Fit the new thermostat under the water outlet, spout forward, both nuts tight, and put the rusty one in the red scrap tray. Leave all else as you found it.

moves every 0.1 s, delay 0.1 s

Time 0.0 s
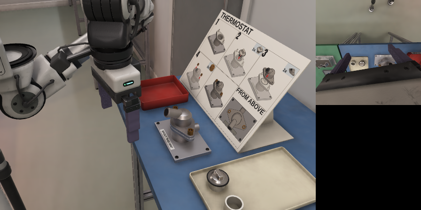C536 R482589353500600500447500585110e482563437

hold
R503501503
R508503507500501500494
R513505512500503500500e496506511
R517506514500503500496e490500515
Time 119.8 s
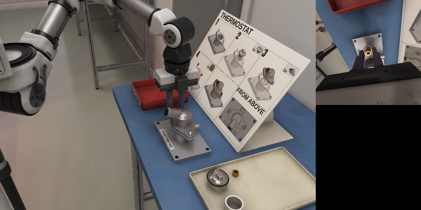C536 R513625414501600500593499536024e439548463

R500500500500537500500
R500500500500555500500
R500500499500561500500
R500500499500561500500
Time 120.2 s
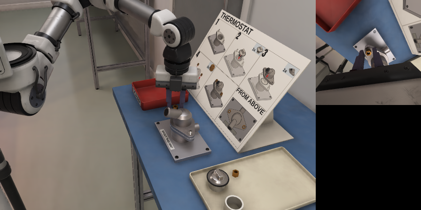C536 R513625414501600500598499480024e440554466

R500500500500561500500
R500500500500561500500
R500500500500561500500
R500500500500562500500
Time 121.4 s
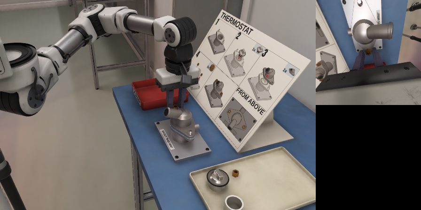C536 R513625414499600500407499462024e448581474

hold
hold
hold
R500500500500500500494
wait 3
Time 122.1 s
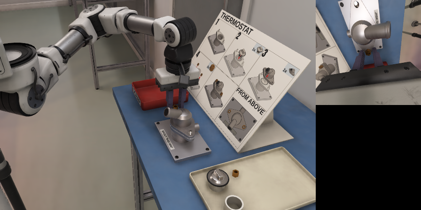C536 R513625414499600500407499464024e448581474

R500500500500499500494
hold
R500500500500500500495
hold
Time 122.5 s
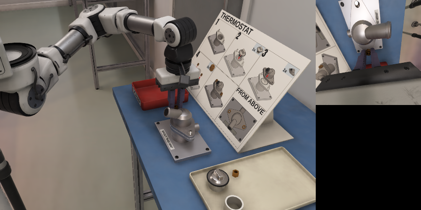C536 R513625414499600500407499464015e448581474

R500500500500500500495
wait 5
R500500500500488500500
R500500500500465500500
R500500500500449500500
R500500500500444500500
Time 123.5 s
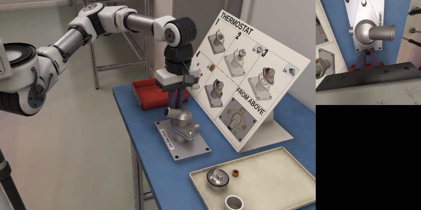C536 R513625414499600499423499436014e447577474

R500500500500443500500
R500500500500443500500
R499500500500443500500
R499500500500443500500
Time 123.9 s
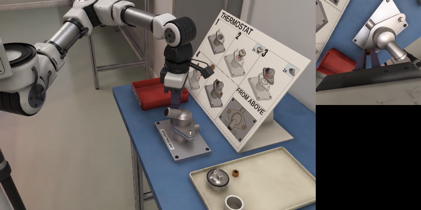C536 R513625414500600499486499401014e444571473

R499500500500442500500
R500500500500442500500
R500500500500443500500
R500500500500443500500
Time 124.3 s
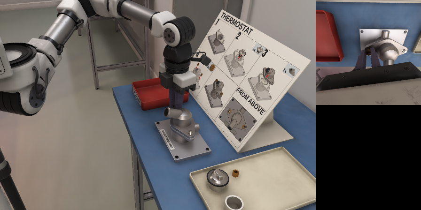C536 R513625414501600499564499423014e442561470

R500500500500443500500
R500500500500443500500
R500500500500443500500
R500500500500455500500
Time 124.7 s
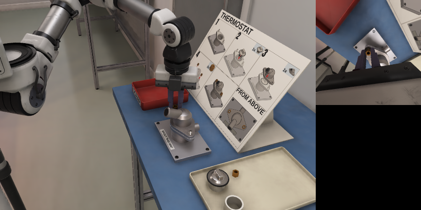C536 R513625414501600500600499496014e439550464

R501500500500477500500
hold
hold
R500499500500500500500
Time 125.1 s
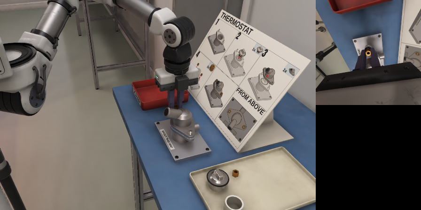C536 R513625414501600500593499537014e439547462

R500498500e501505503
Re501506504
hold
hold
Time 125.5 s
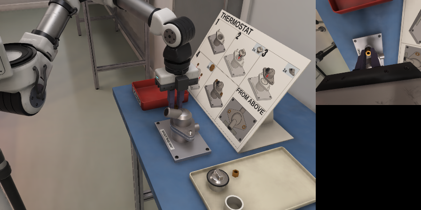C536 R513625414501600500593499537014e439549463

R500500500500500500514
R500500500500500500510
hold
hold
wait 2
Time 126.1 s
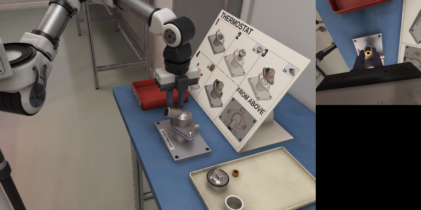C536 R513625414501600500593499537027e439549463

hold
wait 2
R500500500500511500500
R500500500500535500500
R500500499500553500500
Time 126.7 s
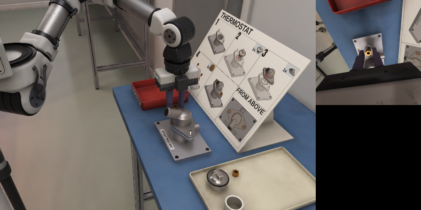C536 R513625414501600500595499532024e439549464

R500500500500560500500
R500500500500561500500
R500500500500562500500
R500501499500562500500
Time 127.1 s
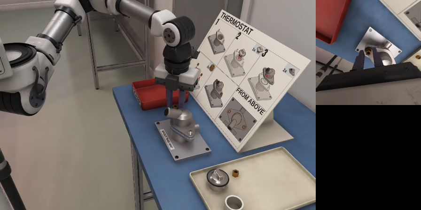C536 R513625414501600500588499452024e441560469

R500501499500561500500
R500500500500561500500
R500500501500561500500
R500500501500561500500
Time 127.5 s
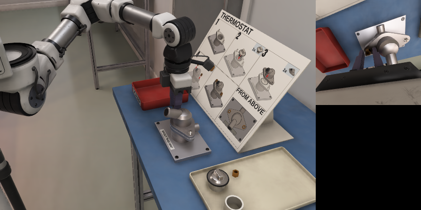C536 R513625414500600499505499400024e445572473

R500500500500561500500
R500500500500562500500
R500501500500562500500
R500500500500550500500
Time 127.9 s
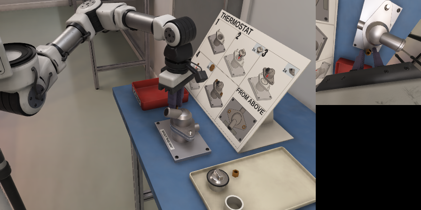C536 R513625414499600499433499426024e447578474

R500500499500526500500
hold
R499500500500501500500
hold
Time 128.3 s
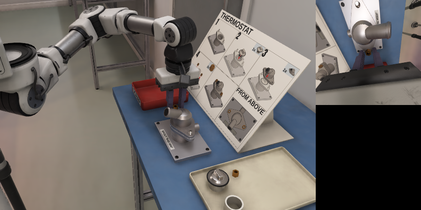C536 R513625413499600499407499463024e448582474

hold
hold
R500500500500500500494
hold
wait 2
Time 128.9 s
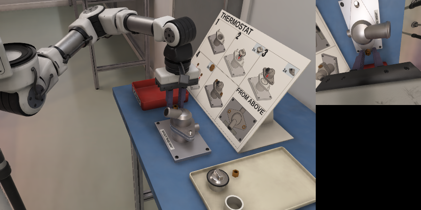C536 R513625414499600499407499463019e448582474

R501500500500500500494
hold
R499500500500500500495
hold
R499500500500500500495
R500500500
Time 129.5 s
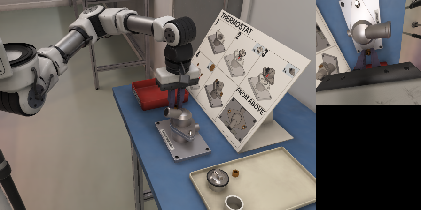C536 R513625414499600499407499463014e448582474

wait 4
R500500500500489500500
R500500500500467500500
R500500500500450500500
R500500500500444500500
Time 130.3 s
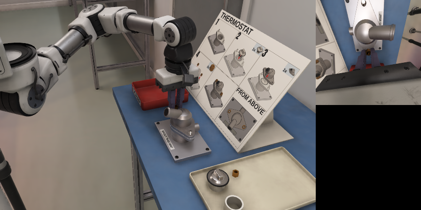C536 R513625414500600499423499436014e447578474

R500500500500443500500
R500500500500443500500
R500500500500443500500
R500500500500443500500
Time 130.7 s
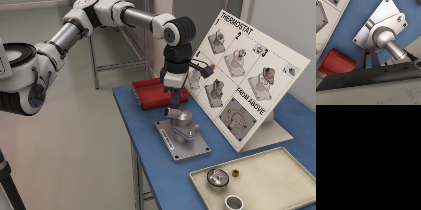C536 R513625414500600499485499401014e444572473

R500500500500443500500
R500500500500443500500
R500500500500442500500
R500500500500442500500
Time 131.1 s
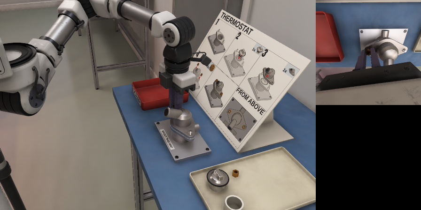C536 R513625414501600500563499422014e442562470

R500500500500443500500
R500500500500443500500
R500500500500443500500
R500500500500453500500
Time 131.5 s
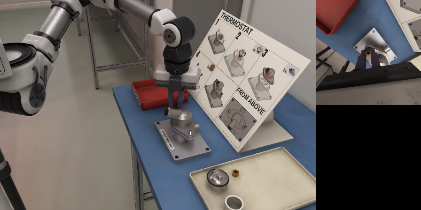C536 R513625414501600501600499506014e439548463

R500500500500475500500
hold
hold
R500499500500500500500
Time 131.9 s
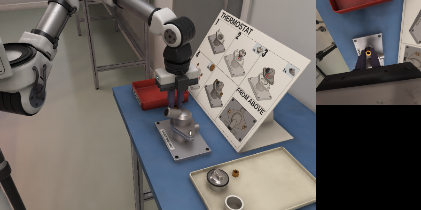C536 R513625414501600501593499537014e439547462

R500498500e501506504
hold
hold
hold
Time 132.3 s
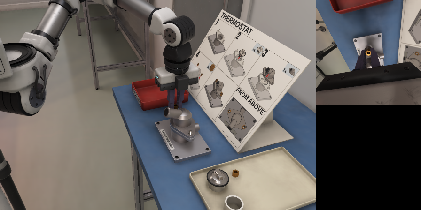C536 R513624414501600501593499538014e439549463

hold
hold
R500499500e501504503
Re501507504
R500499500
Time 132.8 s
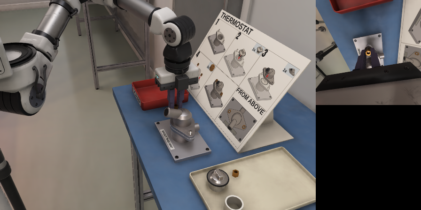C536 R513624414501600501593499537014e439550464

Re501507504
hold
R500500500e502508505
R500499500e502508504
